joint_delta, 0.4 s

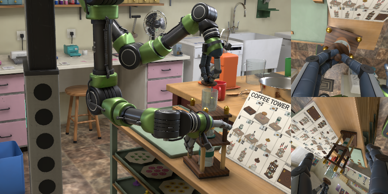R joints 71 -6 104 82 -88 133, 379 -442 226, 57 54 -62, -81 22 -55, 126, tips 0 -75 146, 12 74 147, -12 74 147. L joints -45 36 92 20 -97 153, 479 -220 368, 0 6 -100, 17 -98 -6, 1, tips 0 9 144, 12 -10 146, -12 -6 145. Torso joints 710. Base. Camera -198 -1606 725, 28 92 -27, 96 -29 2

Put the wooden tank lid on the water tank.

R500500499500500500500 L496497494498511499499t500495498i500505498m500504498
